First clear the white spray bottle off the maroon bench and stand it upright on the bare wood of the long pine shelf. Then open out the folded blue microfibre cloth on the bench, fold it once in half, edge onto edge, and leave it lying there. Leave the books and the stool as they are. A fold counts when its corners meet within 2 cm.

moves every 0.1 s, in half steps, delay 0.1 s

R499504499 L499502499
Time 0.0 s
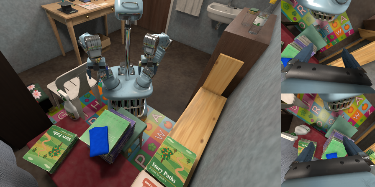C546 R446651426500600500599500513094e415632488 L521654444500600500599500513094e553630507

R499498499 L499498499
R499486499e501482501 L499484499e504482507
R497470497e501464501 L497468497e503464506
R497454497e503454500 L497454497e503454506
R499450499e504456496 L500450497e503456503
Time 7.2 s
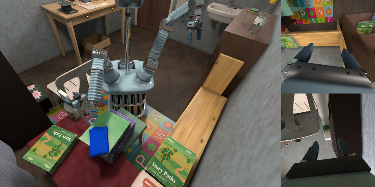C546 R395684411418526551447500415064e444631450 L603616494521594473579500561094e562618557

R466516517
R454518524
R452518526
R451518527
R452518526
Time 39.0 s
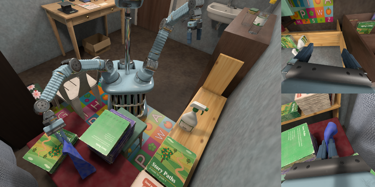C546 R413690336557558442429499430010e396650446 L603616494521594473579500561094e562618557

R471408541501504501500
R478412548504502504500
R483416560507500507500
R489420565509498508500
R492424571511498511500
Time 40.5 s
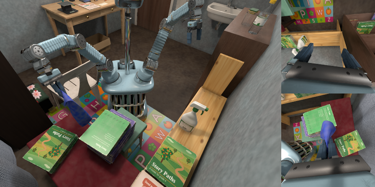C546 R407648383541586470442500419010e403622473 L603616494521594473579500561094e562618557

R497504497
R499504499
hold
hold
hold
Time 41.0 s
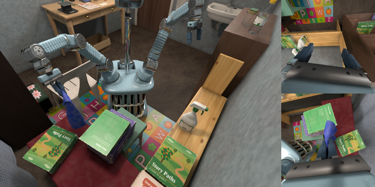C546 R407648383541586471442500419010e403622473 L603616494521594473579500561094e562618557

hold
hold
hold
hold
hold
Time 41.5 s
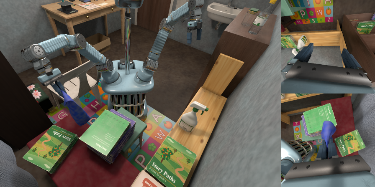C546 R407648383541586471442500419010e403622473 L603616494521594473579500561094e562618557

hold
hold
hold
hold
hold
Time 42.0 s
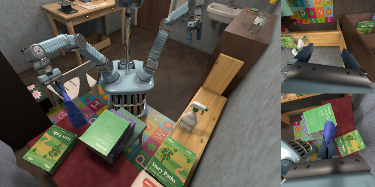C546 R407648383541586471442500419010e403622473 L603616494521594473579500561094e562618557

hold
hold
hold
hold
hold
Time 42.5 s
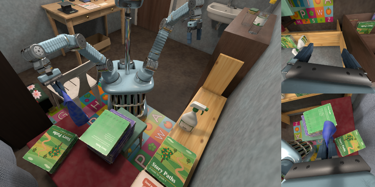C546 R407648383541586470442500419010e403622473 L603616494521594473579500561094e562618557

hold
hold
hold
hold
hold
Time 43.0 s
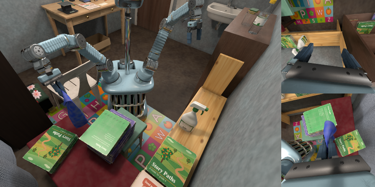C546 R407648383541586470442500419010e403622473 L603616494521594473579500561094e562618557

hold
hold
hold
hold
hold
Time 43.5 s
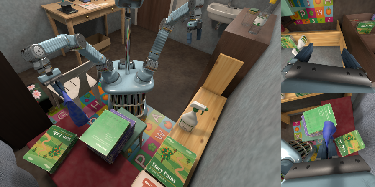C546 R407648383541586470442500419010e403622473 L603616494521594473579500561094e562618557

hold
hold
hold
hold
hold
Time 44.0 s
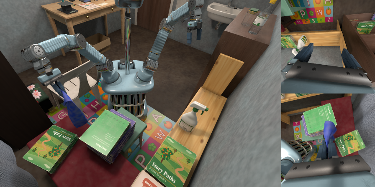C546 R407648383541586470442500419010e403622473 L603616494521594473579500561094e562618557

hold
hold
hold
hold
hold
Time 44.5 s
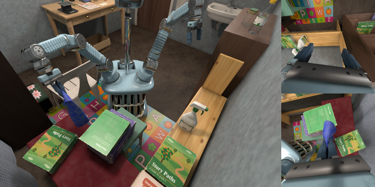C546 R407648383541586470442500419010e403622473 L603616494521594473579500561094e562618557

hold
hold
hold
hold
hold
hold
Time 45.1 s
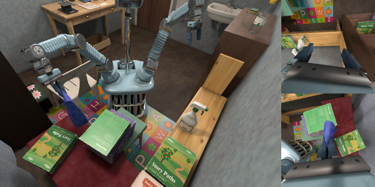C546 R407648383541586470442500419010e403622473 L603616494521594473579500561094e562618557

hold
R499504499500498500500
R500506497500492500500
R503510497499484501500
R507514499499476504500
R510514501499468504500
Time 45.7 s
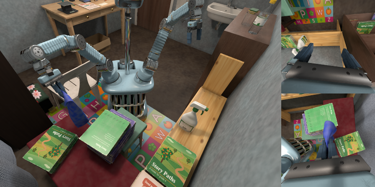C546 R408649383542587473448499415009e403623471 L603616494521594473579500561094e562618557

R511516500497464503500
R510518499496462504500
R511516500496462504500
R511516500497462506500
R511518500497462506500
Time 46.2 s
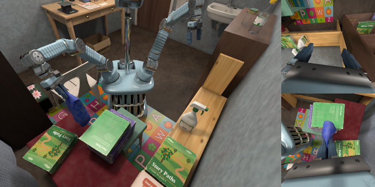C546 R411652384545588484478494403009e403626466 L603616494521594473579500561094e562618557

R508518500499462504500
R508518500499462504500
R508518500496460504500
R511516500496460504500
R510518499496462504500
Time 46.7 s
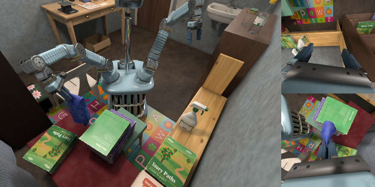C546 R414655385544590497513491401009e404631458 L603616494521594473579500561094e562618557

R510520499496462504500
R508524500493462504500
R508528500489464503500
R507532499487464502500
R507532499486466500500
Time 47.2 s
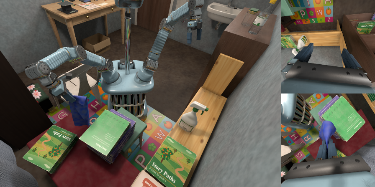C546 R417661385540591505545485412009e405633455 L603616494521594473579500561094e562618557

R508534497483466500500
R510536499482466499500
R508538497482464499500
R507536499483466500500e486488523
R508536497483466500500
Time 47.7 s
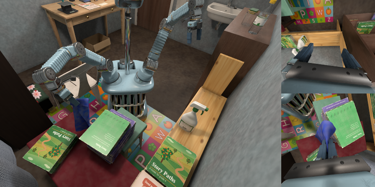C546 R419669385539592504569473433009e404631459 L603616494521594473579500561094e562618557

R507532499484468499500
R507528499486474497500
R504520499490480499500
R503516497494486500500
R500510497497494500500
